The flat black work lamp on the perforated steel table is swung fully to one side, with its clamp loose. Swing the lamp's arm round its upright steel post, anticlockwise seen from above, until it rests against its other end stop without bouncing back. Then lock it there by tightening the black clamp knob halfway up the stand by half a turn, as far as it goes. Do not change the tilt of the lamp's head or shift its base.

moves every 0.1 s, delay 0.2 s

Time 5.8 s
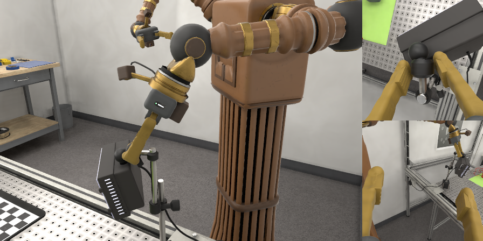C521 R480531520542509410410519460100e495468609 L479566365452587490501512599032e583510390

L498506513502497499500e459455512
L502503507501495499500e453440519
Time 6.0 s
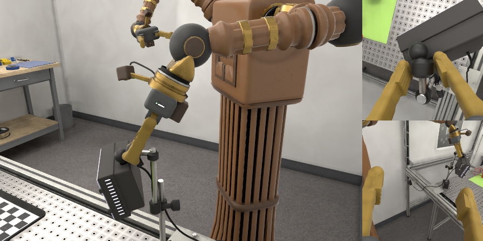C521 R481531520542509410410519460100e495468609 L478566365452587489499512599032e583506390

L509494490499489500500e451433526
L509494485497482500500e441432536
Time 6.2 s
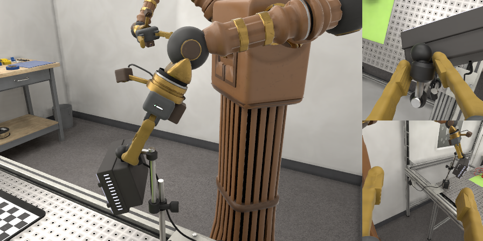C521 R481530519542509410410519460100e495468609 L478568368452587491498510600029e579498392

L509493481497476499500e432441543
L510493482497474500500e429455546
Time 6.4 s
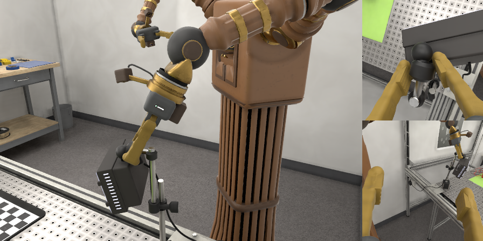C521 R480531520542509410410519460100e495468609 L478568366453587487490510599029e574486396

L511493484497474500500e431472544
L511493488498475500500e436486541
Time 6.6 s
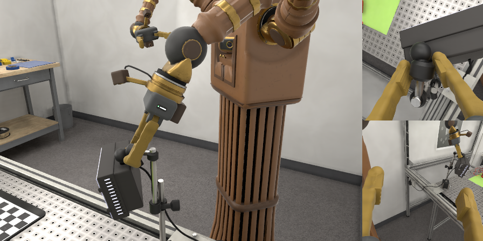C521 R480531520542509410410519460100e495468609 L479568363456588480476510597029e565476404

L510493491498475500500e439495539
L510493492499475500500e442502538
